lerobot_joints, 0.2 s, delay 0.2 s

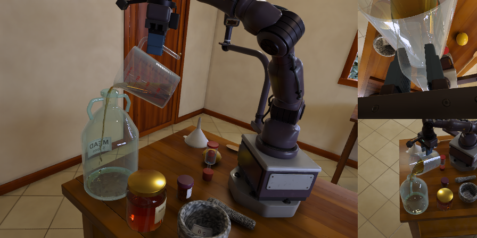R joints -51 48 -105 79 -128 -105 -32, 398 -14 451, 8 -1 -100, -14 -99 0, 22. Camera 407 630 532, -13 -91 -39, -99 10 9
{"j1.pos": -51.0, "j2.pos": 48.1, "j3.pos": -104.9, "j4.pos": 78.8, "j5.pos": -128.3, "j6.pos": -104.5, "j7.pos": -31.9, "grip.pos": 23}

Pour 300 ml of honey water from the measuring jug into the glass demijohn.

{"j1.pos": -50.2, "j2.pos": 44.9, "j3.pos": -101.0, "j4.pos": 77.1, "j5.pos": -131.7, "j6.pos": -103.5, "j7.pos": -31.3, "grip.pos": 0}
